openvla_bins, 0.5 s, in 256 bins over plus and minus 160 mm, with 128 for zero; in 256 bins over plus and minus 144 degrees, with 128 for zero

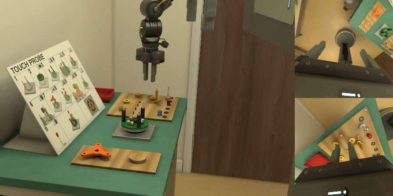R 8 -83 1698, -3 94 34, 84 21 -50, 25. L 111 -166 871, -3 94 34, -18 -34 92, 110. Camera 592, 3 -94 -34

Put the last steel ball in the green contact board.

128 151 147 128 129 128 57 128 128 128 128 128 128 255
